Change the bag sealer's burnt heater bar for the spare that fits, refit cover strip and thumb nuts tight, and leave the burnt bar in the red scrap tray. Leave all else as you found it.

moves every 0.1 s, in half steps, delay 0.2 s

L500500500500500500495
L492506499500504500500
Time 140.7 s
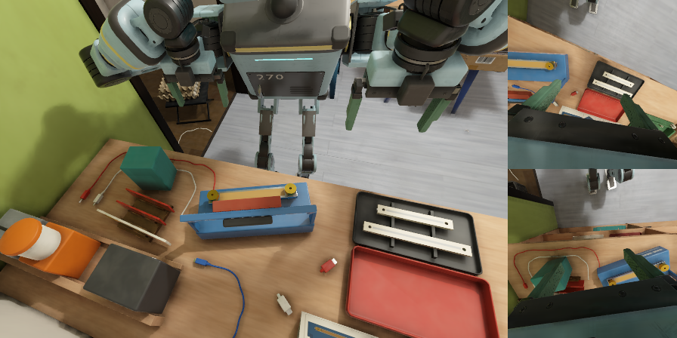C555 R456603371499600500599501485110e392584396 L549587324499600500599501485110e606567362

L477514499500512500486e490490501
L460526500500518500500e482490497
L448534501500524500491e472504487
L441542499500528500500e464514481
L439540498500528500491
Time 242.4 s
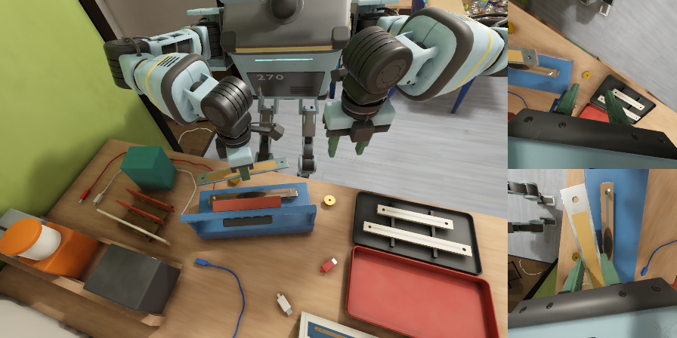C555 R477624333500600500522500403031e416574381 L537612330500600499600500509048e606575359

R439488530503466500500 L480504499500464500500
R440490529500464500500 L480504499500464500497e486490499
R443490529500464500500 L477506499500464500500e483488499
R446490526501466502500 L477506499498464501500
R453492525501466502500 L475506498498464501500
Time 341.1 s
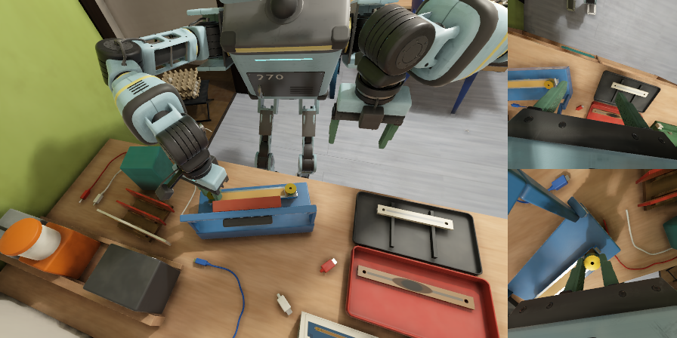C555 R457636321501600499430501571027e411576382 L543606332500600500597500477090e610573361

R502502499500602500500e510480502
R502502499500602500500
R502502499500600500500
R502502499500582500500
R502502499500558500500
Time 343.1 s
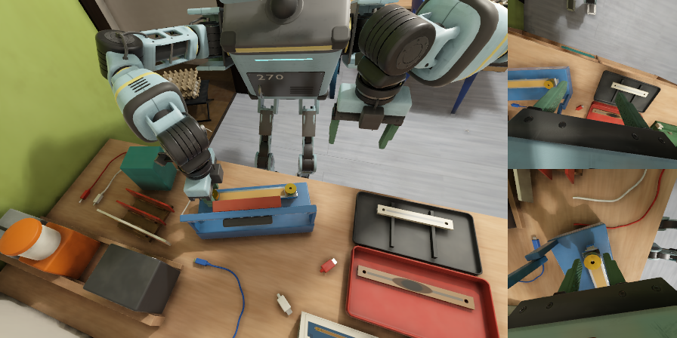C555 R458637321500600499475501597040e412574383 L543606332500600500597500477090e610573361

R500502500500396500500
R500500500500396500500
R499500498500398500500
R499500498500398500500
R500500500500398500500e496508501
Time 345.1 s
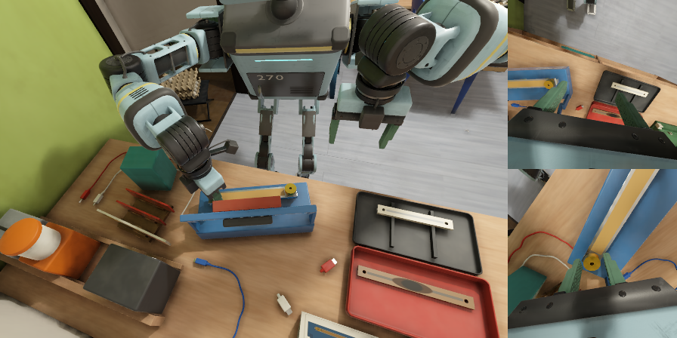C555 R458636321499600500581500441040e409586381 L543606332500600500597500477090e610574361

R502500499500396500500e502502499
R500502500501400502500
R500500500501420502500
R500500500500442500500
R500498500499470498500
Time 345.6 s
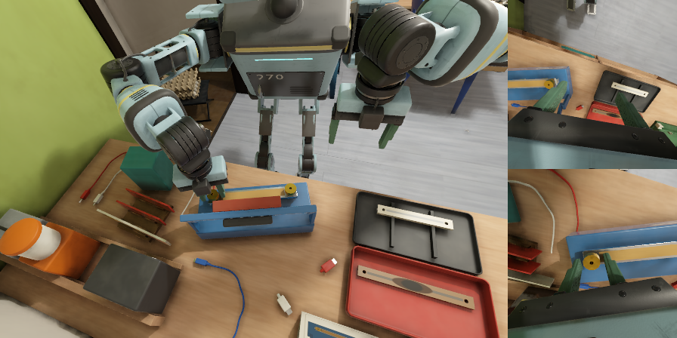C555 R458637321499600500595501533040e409588380 L543606332500600500597500477090e610573361

R498500501500490500500
R500500500
R500500500500500500480
R500500500
hold
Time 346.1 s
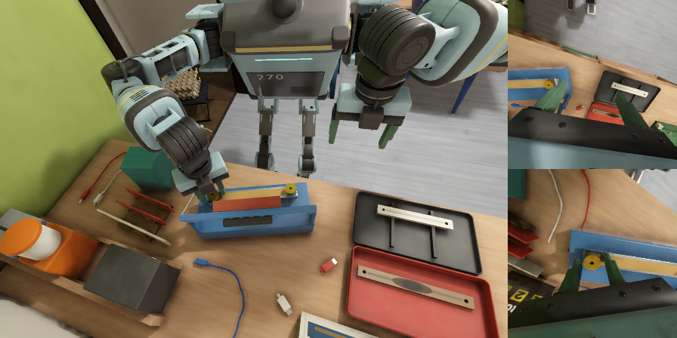C555 R458636321499600500591501541031e409588380 L543606332500600500597500477090e610573361

hold
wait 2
R501500502500522500490
R501500502500548500500
R501500502500574500500
R501500502500594500500e500490503
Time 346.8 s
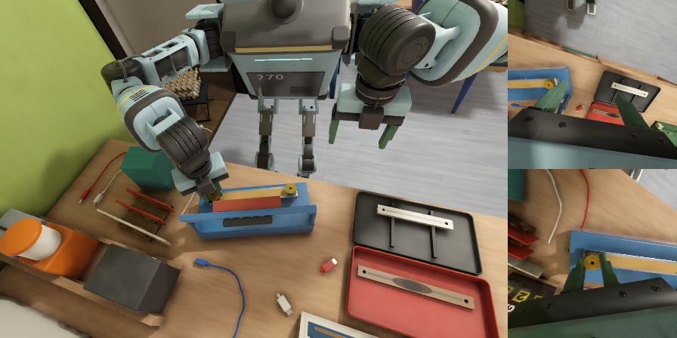C555 R458636321499600500595501530027e409588380 L543606332500600500597500477090e610573361

R501500502500602500500
R501502502500602500500
R503502500500602500500
R503502500500604500500e504490499
R503502500500604500500
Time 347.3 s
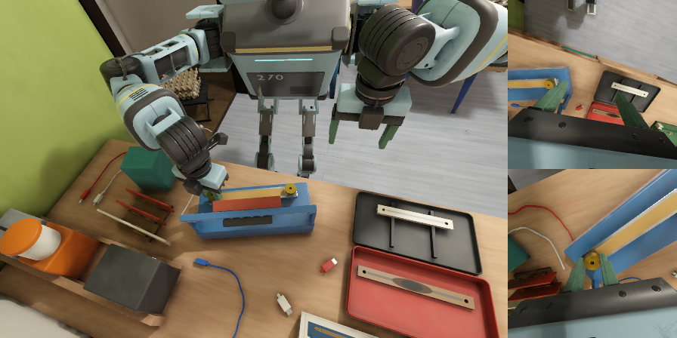C555 R458636321499600500583501445027e409586381 L543606332500600500597500477090e610573361

R503502500500604500500
R503502500500604500500
R503502500500602500500e501486504
R503502500500602500500
R504502499500604500500
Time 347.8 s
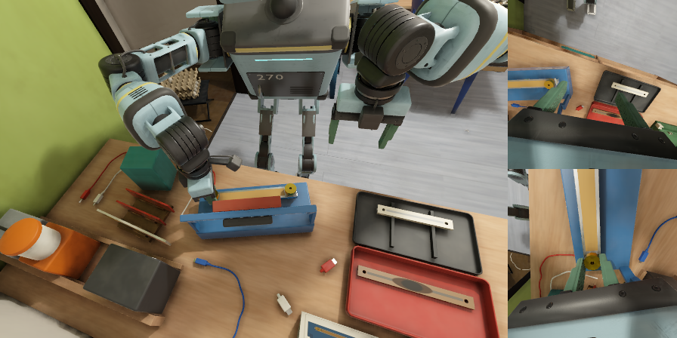C555 R457637321500600501500501400027e409584381 L543606332500600500597500477090e610574361

R504502499500604500500 L500500500
R504502499500602500500
R503502497500602500500e506486500
R502502499500604500500
R502502499500604500500
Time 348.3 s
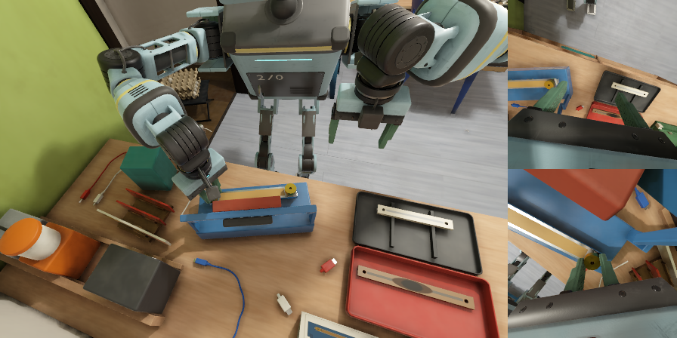C555 R457637321500600501417501444027e410581382 L543606332500600500597500477090e610573361

R503502497500602500500
R503502497500602500500
R500502497500604500500e505484503
R500502497500604500500
R500504497500604500500
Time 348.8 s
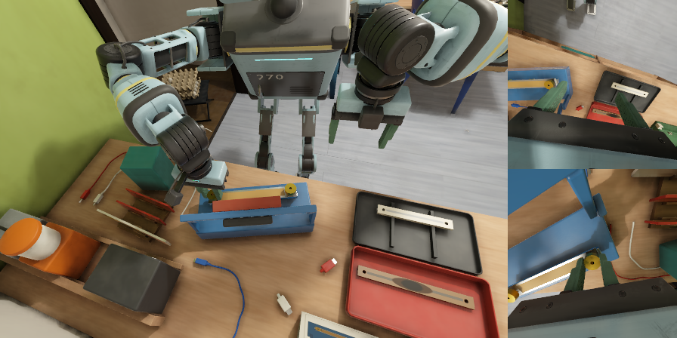C555 R458637321501600500408501538027e411578382 L543606332500600500597500477090e610573361

R500504497500602500500
R500504497500602500500
R500504497500604500500e508480503
R502502499500600500500
R500502500500580500500
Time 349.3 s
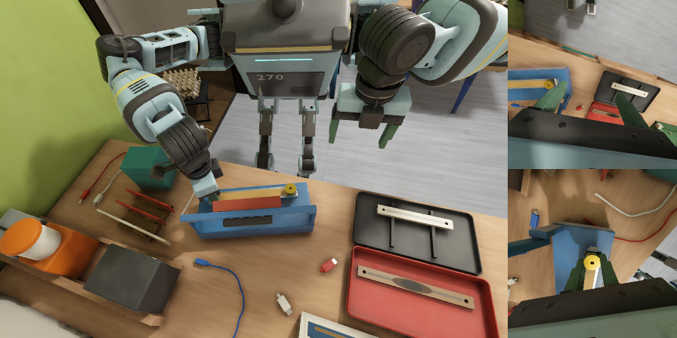C555 R458637321500600499491501600027e413573383 L543606332500600500597500477090e610573361

R500502500500558500500
R500502500500532500500
hold
hold
R500502500500500500514
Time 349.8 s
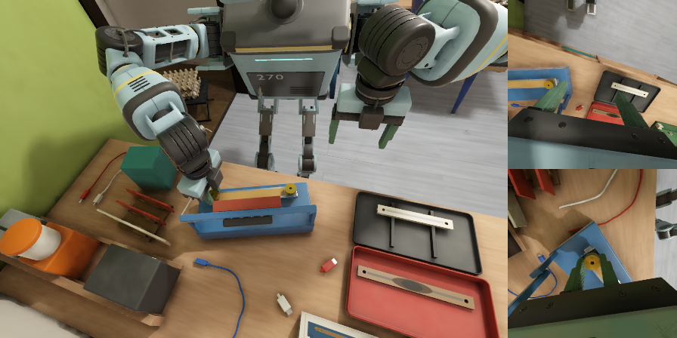C555 R458637321500600499536501593027e413571383 L543606332500600500597500477090e610573361

R500502500500500500513
hold
hold
R500500500500494500500
R500500500500476500500
